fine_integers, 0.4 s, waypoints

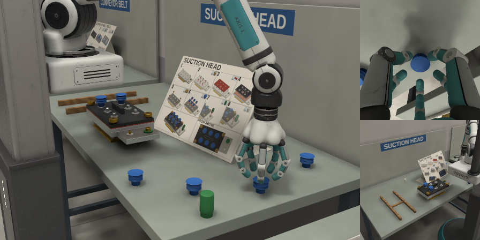R 410 -398 59, -1 0 -100, -16 -99 0, 56, tips 0 -36 147, 34 -11 147, 22 29 146, -21 29 146, -34 -11 146. Base. Camera -300 -1115 526, 51 80 -31, 84 -54 0
40973,-39810,5875,31310,-2509,-90,5628,0,-3608,14695,3422,-1101,14682,2154,2933,14632,-2128,2899,14642,-3416,-1150,14641,0,0,0

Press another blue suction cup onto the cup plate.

40973,-39810,3475,31359,-2496,-17,5637,0,-3629,14701,3429,-1118,14698,2152,2945,14627,-2152,2904,14693,-3448,-1153,14651,-18,24,0
